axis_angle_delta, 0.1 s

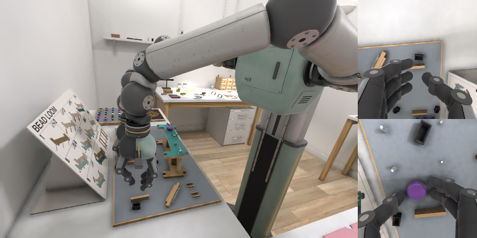R 609 -167 28, 0 0 -100, -99 17 0, 41, tips 0 -30 145, 23 29 147, 0 29 147, -23 103 129. L 632 87 115, 0 0 -100, 96 -28 0, 14, tips 0 17 145, 23 -15 147, 0 -15 146, -23 -15 146. Camera 720 466 456, -43 -82 -37, -90 43 9

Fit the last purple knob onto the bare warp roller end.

right position: 0.0 0.0 0.0; gripper: 2.7; thumb: 0.0 0.9 0.0; index: 0.0 -0.9 0.0; middle: 0.0 -0.9 0.0; ring: 0.0 0.0 0.0
left position: 0.0 0.0 0.0; thumb: 0.0 0.0 0.0; index: 0.0 0.0 0.0; middle: 0.0 0.0 0.0; ring: 0.0 0.0 0.0
